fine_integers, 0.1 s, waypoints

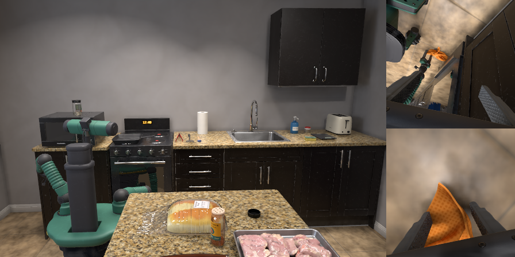R 409 -363 26, -1 1 -100, -77 64 1, 72. L 407 323 597, 22 -66 -72, 95 31 0, 110. Base. Camera -1835 -631 1544, 98 -5 -20, -5 -100 -1
40885,-36315,2640,13314,-28449,-175,7201,40678,32270,59680,14405,19912,-5832,11000,0,0,0

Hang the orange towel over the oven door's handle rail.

40885,-36315,1405,13310,-28473,-126,7201,40614,32232,59712,14380,19890,-5921,11000,6,35,-8
